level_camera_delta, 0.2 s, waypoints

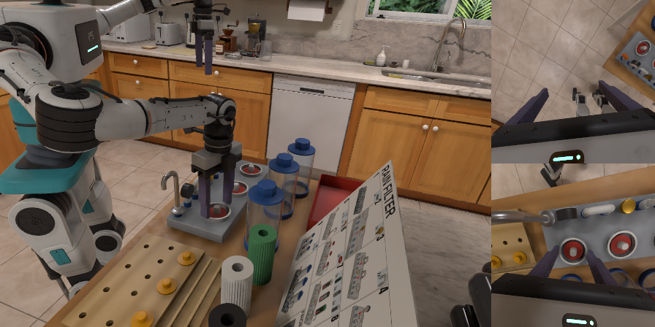R -49 478 658, -1 100 0, 62 0 79, 71. L -145 241 1205, 0 100 0, 35 0 -94, 128. Base. Camera 536, 3 47 88, 100 -5 0

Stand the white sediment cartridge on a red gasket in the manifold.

R500470487500500500507 L500500500 B500500500
